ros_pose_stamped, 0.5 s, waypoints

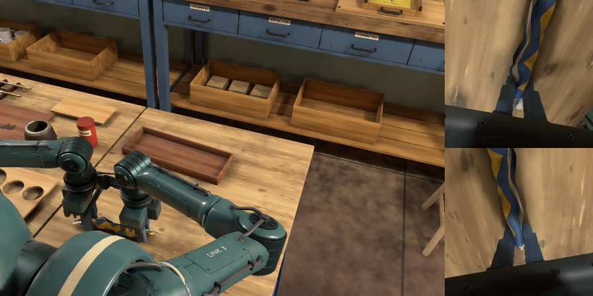R 425 -53 14, 5 1 -100, 99 13 5, 15. L 410 77 14, 0 0 -100, -99 -13 0, 14. Base. Camera -148 -415 816, 74 23 -63, 33 -94 4
right_pose: {position: {x: 0.4246, y: -0.0532, z: 0.0145}, orientation: {x: 0.661, y: 0.750, z: 0.020, w: 0.017}}
right_gripper: {position: 0.0147}
left_pose: {position: {x: 0.4101, y: 0.0771, z: 0.0139}, orientation: {x: 0.750, y: -0.661, z: -0.001, w: 0.001}}
left_gripper: {position: 0.0140}
base: {forward: 0.0000, left: 0.0000, turn_left: 0.000}

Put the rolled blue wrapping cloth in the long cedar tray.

right_pose: {position: {x: 0.4251, y: -0.0536, z: 0.0236}, orientation: {x: 0.661, y: 0.750, z: 0.019, w: 0.016}}
right_gripper: {position: 0.0123}
left_pose: {position: {x: 0.4096, y: 0.0779, z: 0.0229}, orientation: {x: 0.750, y: -0.661, z: 0.009, w: -0.005}}
left_gripper: {position: 0.0117}
base: {forward: 0.0000, left: 0.0001, turn_left: 0.000}
